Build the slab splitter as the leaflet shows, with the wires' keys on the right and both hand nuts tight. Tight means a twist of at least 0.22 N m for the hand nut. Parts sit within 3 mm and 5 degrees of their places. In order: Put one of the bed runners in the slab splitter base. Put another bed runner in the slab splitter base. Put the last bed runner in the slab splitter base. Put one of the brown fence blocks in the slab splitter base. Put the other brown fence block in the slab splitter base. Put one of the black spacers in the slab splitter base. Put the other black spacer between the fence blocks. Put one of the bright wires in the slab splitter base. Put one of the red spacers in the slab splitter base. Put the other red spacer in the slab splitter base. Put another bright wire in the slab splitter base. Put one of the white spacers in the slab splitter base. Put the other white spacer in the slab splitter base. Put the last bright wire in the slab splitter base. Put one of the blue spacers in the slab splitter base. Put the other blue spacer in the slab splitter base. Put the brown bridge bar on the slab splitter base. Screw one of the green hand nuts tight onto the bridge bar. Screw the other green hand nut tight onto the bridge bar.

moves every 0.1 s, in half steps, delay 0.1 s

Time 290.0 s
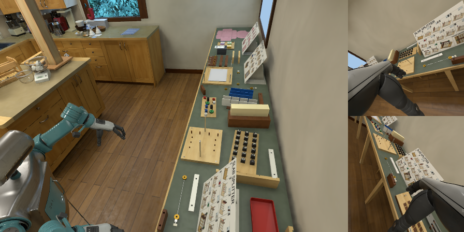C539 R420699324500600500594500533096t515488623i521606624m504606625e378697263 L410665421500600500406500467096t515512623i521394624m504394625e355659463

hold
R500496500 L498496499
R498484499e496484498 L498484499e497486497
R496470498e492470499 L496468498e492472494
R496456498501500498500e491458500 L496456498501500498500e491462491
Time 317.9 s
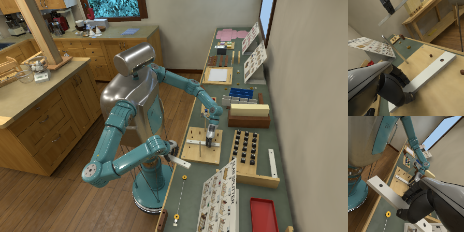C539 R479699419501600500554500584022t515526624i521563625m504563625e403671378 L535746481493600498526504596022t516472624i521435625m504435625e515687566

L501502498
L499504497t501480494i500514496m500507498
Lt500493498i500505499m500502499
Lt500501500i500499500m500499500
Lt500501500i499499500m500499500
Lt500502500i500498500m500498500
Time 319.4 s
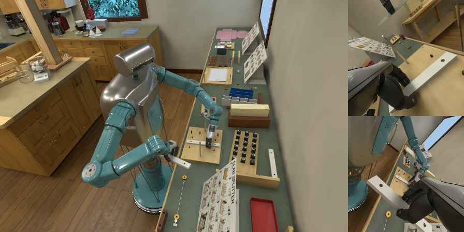C539 R479699419501600500554500584022t515526624i521563625m504563625e403671378 L535746481493600498526504596039t515481624i521427626m504427625e515688566

L502402496t500498501e523452512
L499402502t500497500
L501404512t500497500
L501406522
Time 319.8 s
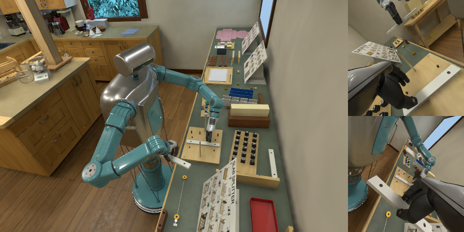C539 R479699419501600500554500584022t515526624i521563625m504563625e403671378 L535728480493600498526504596040t515482625i521427626m504427625e519679569

L505414537500496500500
L508422550502490501500t500499500
L510434566503482499500
L511446577503476497500e490466581
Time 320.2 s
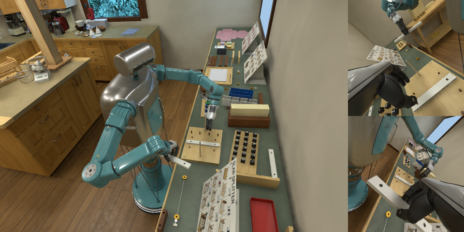C539 R479699419501600500554500584022t515526624i521563625m504563625e403671378 L536709487493600498523504597039t515481625i521427626m504427625e521671576

L514456585502474496500e483468587
L515464590501474498500
L515474594503474499500
L514480596503474497500
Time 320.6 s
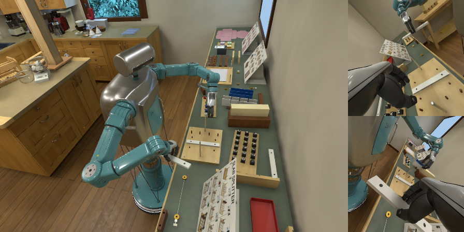C539 R479699419501600500554500584022t515526624i521563625m504563625e403671378 L539699505496600498504502600039t515480625i521427626m504427625e518665594

L514486596503474497500
L516488592503472497500
L517492591503472497500
L514494585502476496500
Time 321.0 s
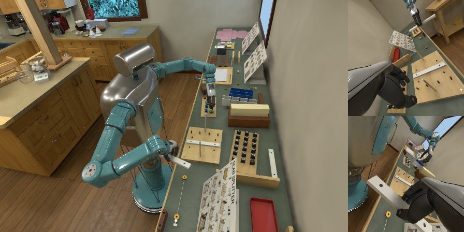C539 R479699419501600500554500584022t515526624i521563625m504563625e403671378 L542695526499600499484500599039t515480625i521427626m504427625e509662611

L509496554501486498500
L503498519
hold
hold
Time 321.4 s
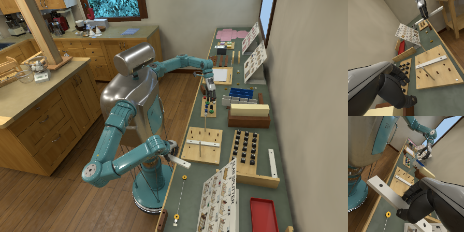C539 R479699420501600500554500584022t515526624i521563625m504563625e403671378 L544695538501600500473500596039t515480625i521427626m504427625e502660620

hold
hold
hold
hold
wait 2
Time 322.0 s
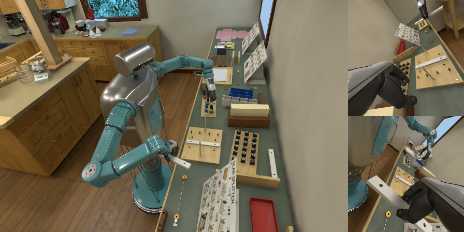C539 R479699419501600500554500584022t515526624i521563625m504563625e403671378 L544695537500600500473500596039t515480625i521427626m504427625e502660619

Re503512503
Re506526505
Re510534507 Le500494500
R508498512500498500500
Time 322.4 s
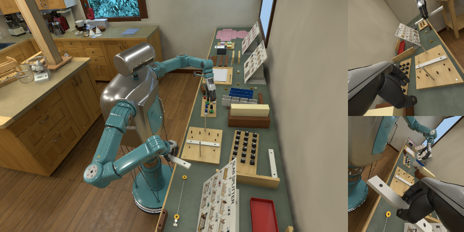C539 R479699419501600500554500584022t515526624i521563625m504563625e404673379 L544695537500600500473500596039t515480625i521427626m504427625e502660619

R522494529500496500500e530472487 L502500501500498500500
R530492542500494500500
R532490545502494501500t503527491m500490496
R535490553503492499500
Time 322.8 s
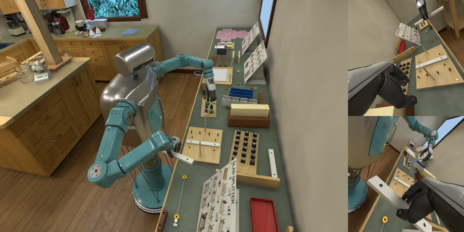C539 R483698426500600500551500586022t515526624i521563625m504563625e410670377 L545695537500600500472500596039t515480625i521427626m504427625e502659620

R543490565503490499500
R551490577502488501500
R556490582500488500500
R556492580501488498500 L499500502
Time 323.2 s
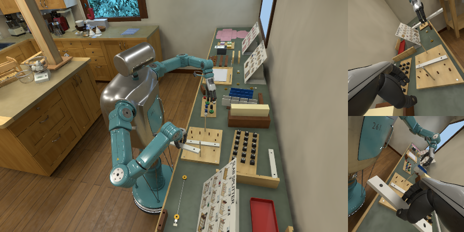C539 R493696440500600501544499590022t515526624i521563625m503563625e430679380 L545695537500600500472500596039t515480625i521427626m504427625e502659620

R555494577503488499500
R553496576503488499500
R555496577501488498500
R555500579501488498500
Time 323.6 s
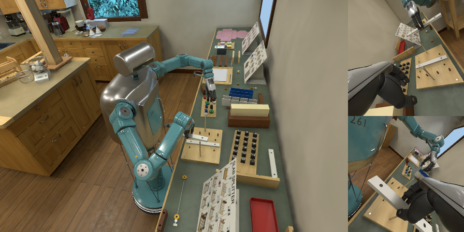C539 R505695457500600502536499593022t515526624i521563625m503563625e452685390 L544695537500600500472500596039t515480625i521427626m504427625e502659620

R552504580503488499500
R551512577503488499500
R551518577503488499500
R548526574503490499500
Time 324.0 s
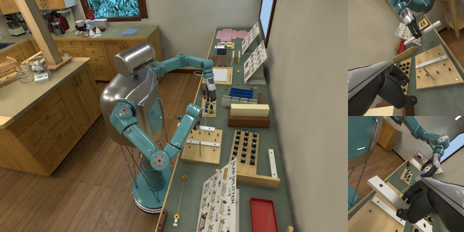C539 R516697474499600502527498596022t515526624i521563625m503563625e468686404 L544695537500600500472500596039t515480625i521427626m504427625e502659620

R545536571
R540554564
R534568557501500498500
R525580542
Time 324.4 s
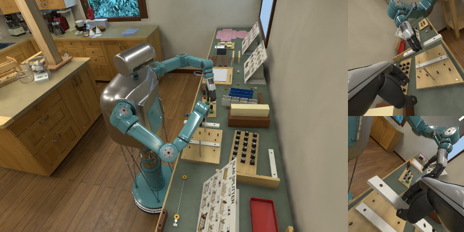C539 R525706488499600503523498597022t515526624i521563625m503563625e477688416 L544695537500600500472500596039t515480625i521427626m504427625e502659620

R517588530
R512594518
R506596511
R504598506
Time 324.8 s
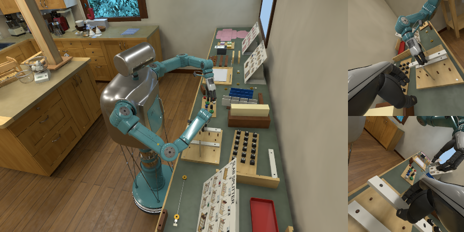C539 R529725495499600503523497597022t515526624i521563625m503563625e475695423 L544695537500600500472500596039t515480625i521427626m504427625e502659620

R503596503
R502564501
R500526500
hold
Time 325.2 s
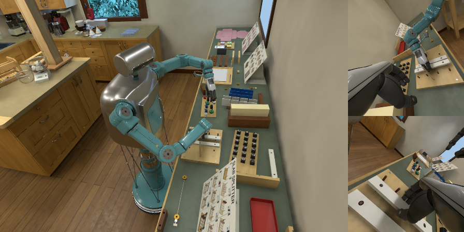C539 R529741495499600503523497597022t515526624i521563625m503563625e471701426 L544695537500600500472500596039t515480625i521427626m504427625e502659620

Rt502527491
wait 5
R498500499
R497502501
hold
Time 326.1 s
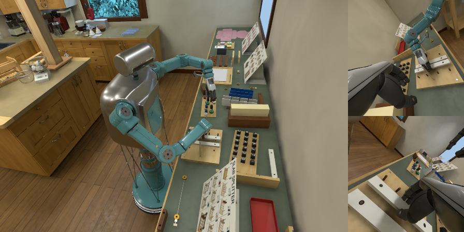C539 R529741495500600503524497597022t515526624i521563625m503563625e471701426 L544695537500600500472500596039t515480625i521427626m504427625e502659620

R498500504499500502500
R499500502
hold
hold
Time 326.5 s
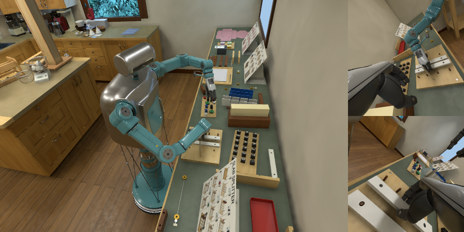C539 R529742496499600503524498597022t515526624i521563625m503563625e471702426 L544695537500600500472500596039t515480625i521427626m504427625e502659620

hold
R500500500
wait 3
R500504500
R502508501
R501510503
R499510502
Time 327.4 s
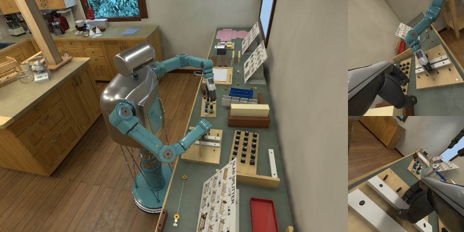C539 R529743496499600503524498597022t515526624i521563625m503563625e471702427 L544695537500600500472500596039t515480625i521427626m504427625e502659620

R498510499
R497514501
hold
hold
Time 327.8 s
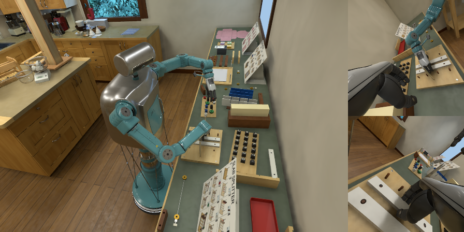C539 R528745496499600503524498597022t515526624i521562625m503563625e470702427 L544695537500600500472500596039t515480625i521427626m504427625e502659620

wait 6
Rt501516496i500490497m501495498
Rt500501500i500499500m500499500
R500500500t500499500i500501500m500501500
R500500500t500499500i500502500m500502500
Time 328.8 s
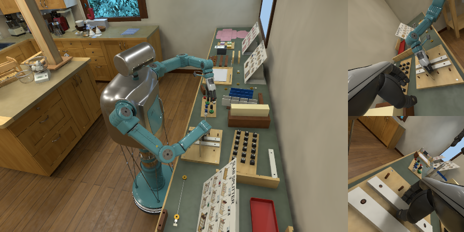C539 R528745496499600503524498597024t515524625i521563626m503563625e470703427 L544695537500600500472500596039t515480625i521427626m504427625e502659620

Rt500499500i500502500m500502500
Rt500498500i500503500m500503500
Rt500496500i500506500m500506500
Rt501498500m500506500
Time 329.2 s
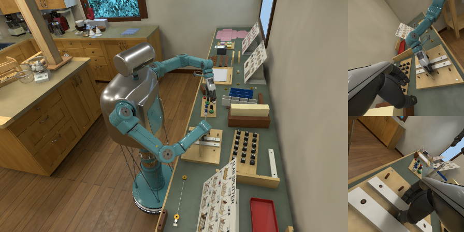C539 R528745496499600503524498597029t514522625i521566626m503566625e470703427 L544695537500600500472500596039t515480625i521427626m504427625e502659620

Rt501500500i500504500
Rt501502500m501502500
R500486500t500502500
R501456498
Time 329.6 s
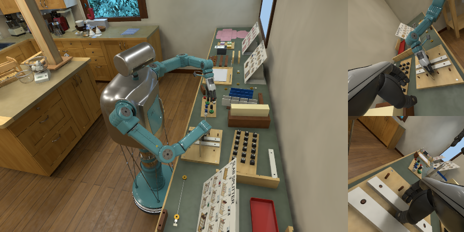C539 R528745496499600503524498597035t515521625i521571626m504571625e470703427 L544695537500600500472500596039t515480625i521427626m504427625e502659620

R501430498
R501422498
R499424497
R497424497
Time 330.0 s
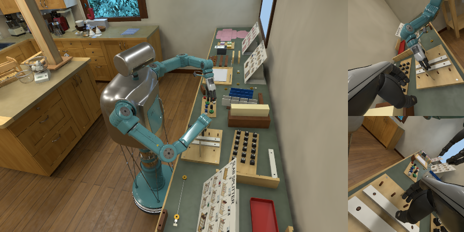C539 R529731495499600503524498597034t515522625i521571626m504572625e473699425 L544695537500600500472500596039t515480625i521427626m504427625e502659620

R492424492
R490424487
R487426481
R481430474
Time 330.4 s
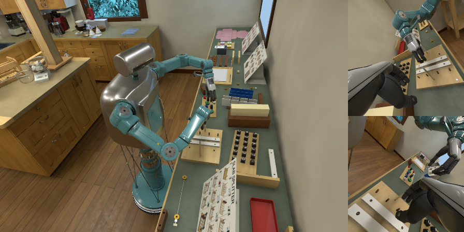C539 R527714493499600503524498597034t515522625i521571626m504572625e476693423 L544695537500600500472500596039t515480625i521427626m504427625e502659620

R475436467
R470444460
R464452453500504500500
R460462447500512500500
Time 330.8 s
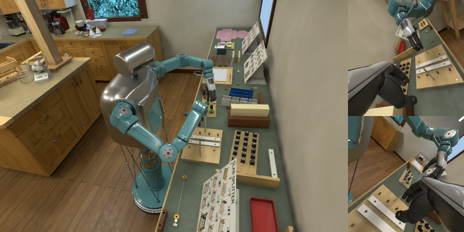C539 R521701486500600503524497597034t515522625i521571626m504572625e476688416 L544695537500600500472500596039t515480625i521427626m504427625e502659620

R457470444499522502500
R456478441499530502500
R456484441499532502500
R455490438499532502500
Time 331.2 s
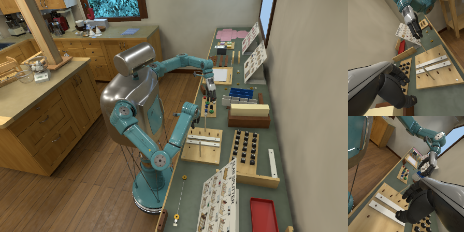C539 R512695474500600503541498591034t515522625i521571626m504572625e469687405 L544695537500600500472500596039t515480625i521427626m504427625e502659620

R456492437497534501500
R458496437497534501500
R457500439499534502500
R457502439499534502500
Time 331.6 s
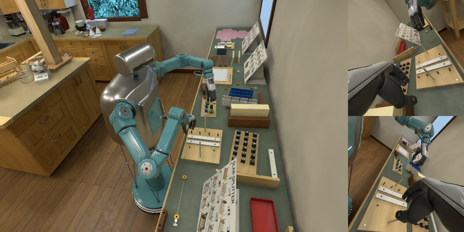C539 R503694460500600502562498578034t515522625i521571626m504572625e456686393 L544695537500600500472500596039t515480625i521427626m504427625e502659620

R455502438500534500500
R456502437498532499500
R464502444499528502500
R482502468499516502500
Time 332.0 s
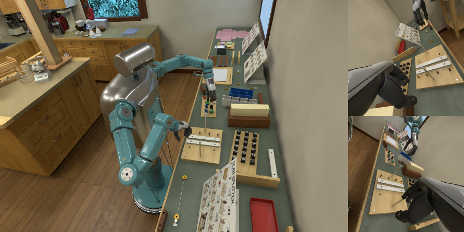C539 R493694447501600501579498561034t515522625i521571626m504572625e438683383 L544695537500600500472500596039t515480625i521427626m504427625e502659620

R496502489
hold
hold
hold
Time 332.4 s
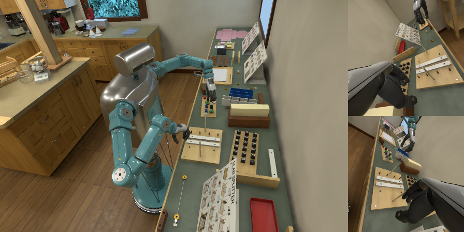C539 R492695444501600501582499557034t515522625i521571626m504572625e431680381 L544695537500600500472500596039t515480625i521427626m504427625e502659620

hold
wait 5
B501499495
B504495485
B507490472
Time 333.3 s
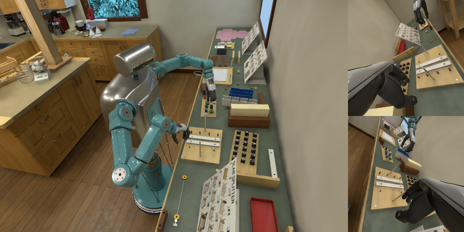C539 R492694444501600501582499557034t515522625i521571626m504572625e431680380 L545695537500600500473500596039t515480625i521427626m504427625e502659619

B509485460
B511481449
B512478441
B514475434
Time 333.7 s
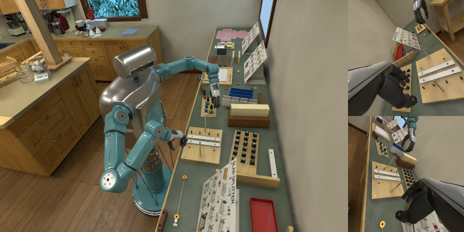C539 R486694429501600501588499547034t515522625i521571626m504572625e418680373 L549695515500600500484500599039t515480625i521427626m504427625e517659602

B515473430
B515472427
B515472426
B515473427
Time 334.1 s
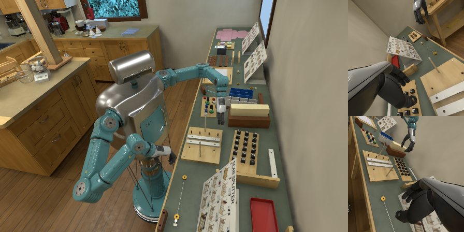C539 R469695404501600501596499527034t515522625i521571626m504572625e391680364 L550695475500600500506500600039t515480625i521427626m504427625e537659567

B514474431
B513477438
B512480446
B510483455
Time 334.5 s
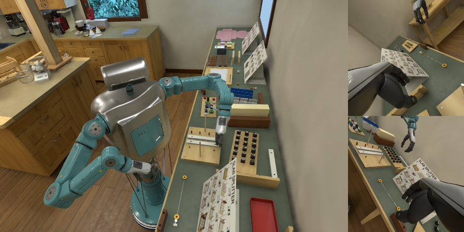C539 R448695384501600501600499506034t515522625i521571626m504572625e363680361 L542695435500600500527500596039t515480625i521427626m504427625e549659528

B507487465
B505492477
B502497490
hold
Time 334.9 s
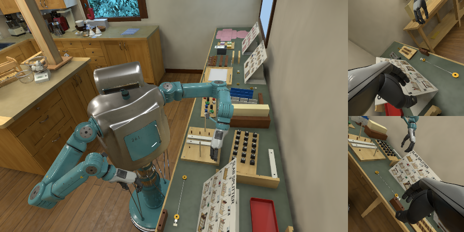C539 R435695375501600500600499494034t515522625i521571626m504572625e348680362 L534695415501600500538500593039t515480625i521427626m504427625e552659507

hold
hold
hold
hold
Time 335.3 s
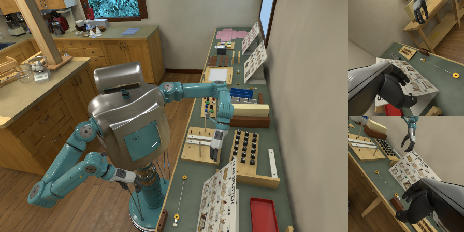C539 R435694375501600500600499494034t515522625i521571626m504572625e348680363 L534695416500600500538500593039t515480625i521427626m504427625e552659507

hold
L516496523500486500500t500501500i500499500m500499501
L533494543500470500500t500506500i500493500m500493501
L542492549498464499500t500512500i500487500m500488500
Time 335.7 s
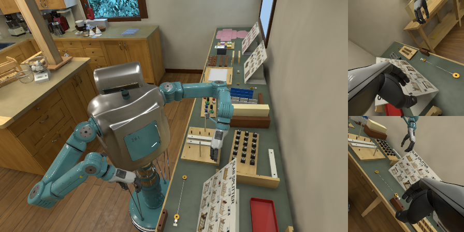C539 R435695375501600500600499494034t515522625i521571626m504572625e348680362 L535694417500600500534500594039t515481625i521427626m504426625e551659509

L544494544498464499500t500512500i500488500m500488500
L548498539500464500500
L551500538500464500500
L553502539500464500500
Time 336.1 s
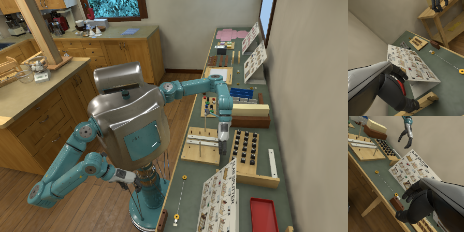C539 R435694375501600500600499494034t515522625i521571626m504572625e348680362 L545693427501600499508501600063t515492625i521414626m504414626e548656522

L554502537498464499500
L553504533498464499500
L556506532500464500500
L557508530501464498500
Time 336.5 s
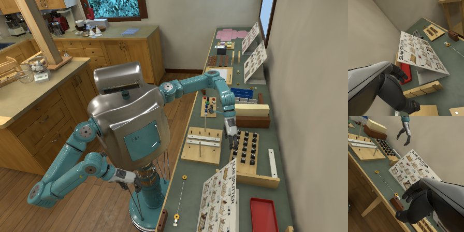C539 R435694375501600500600499494034t515522625i521571626m504572625e348680362 L556694435501600499482502598065t515494625i521413626m504413626e545654530

L558508528501464498500
L559510524500464500500
L561512521498464499500
L560514518499464497500
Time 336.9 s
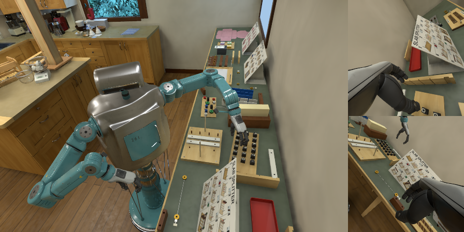C539 R435694375501600500600499494034t515522625i521571626m504572625e348680362 L568695440501600499456501590065t515494625i521413626m504413626e543653534

L558516517501464498500
L555518514500464500500
L556520512498464499500
L555524509499464497500
